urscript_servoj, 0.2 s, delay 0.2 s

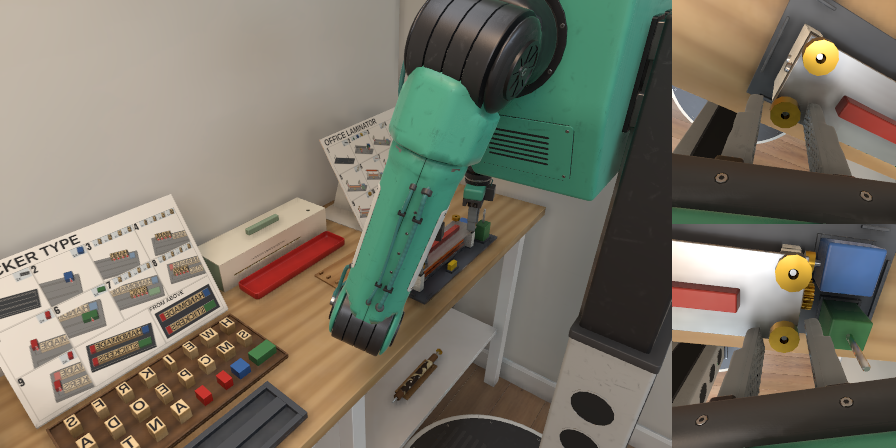R joints -11 50 -34 126 31 -85 31, 292 -285 89, 0 -1 -100, 30 -96 1, 33. L joints 14 11 -68 110 18 -104 89, 291 -35 90, 0 0 -100, 30 -95 0, 33. Torso joints 851. Base. Camera -172 723 694, 61 -63 -49, -74 -67 -5
servoj([-0.1859, 0.8703, -0.5919, 2.2070, 0.5409, -1.4899, 0.5432]) # right
rq_move(178) # right
servoj([0.2397, 0.1995, -1.1892, 1.9192, 0.3076, -1.8122, 1.5601]) # left
rq_move(178) # left
set_torso([0.851])
set_base([0.000, 0.000, 0.0000])

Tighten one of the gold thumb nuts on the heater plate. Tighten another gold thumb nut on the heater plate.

servoj([-0.3061, 0.7180, -0.3973, 2.2071, 0.4754, -1.5775, 1.0780]) # right
rq_move(210) # right
servoj([0.4114, 0.2486, -1.3649, 1.9198, 0.4596, -1.7459, 1.0393]) # left
rq_move(210) # left
set_base([0.000, 0.000, 0.0001])
